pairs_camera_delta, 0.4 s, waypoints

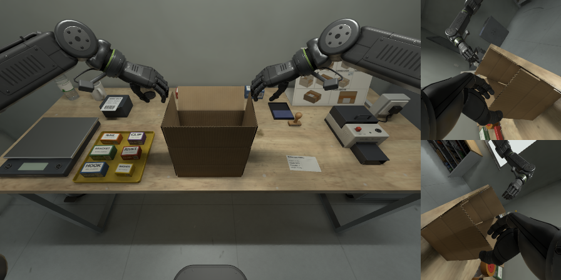R 162 -127 497, -9 43 90, -100 -4 -9, 35, tips 12 16 104, 17 64 105, 3 63 105, -10 64 102, -23 65 91. L -164 -121 488, 9 42 90, -100 4 8, 35, tips 13 -16 104, 17 -63 105, 3 -63 105, -11 -64 102, -23 -65 91. Base. Head 0 49. Camera 1480, 0 -66 -75

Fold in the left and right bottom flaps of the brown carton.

R: position x=+7 y=-1 z=+1 rotation rx=+0.7 ry=-0.1 rz=+0.2 grip=+1 thumb thumb_x=+0 thumb_y=+0 thumb_z=+0 index index_x=+0 index_y=+1 index_z=+0 middle middle_x=+0 middle_y=+0 middle_z=+0 little little_x=+0 little_y=+0 little_z=+0 | L: position x=-7 y=+0 z=-1 rotation rx=+0.4 ry=+0.3 rz=+0.0 grip=+1 thumb thumb_x=+0 thumb_y=+0 thumb_z=+0 index index_x=+0 index_y=+0 index_z=+0 middle middle_x=+0 middle_y=+0 middle_z=+0 ring ring_x=+0 ring_y=+0 ring_z=+0 | base forward=+0 left=+0 turn_left=+0.0 | head pan=-1.0 tilt=+0.0
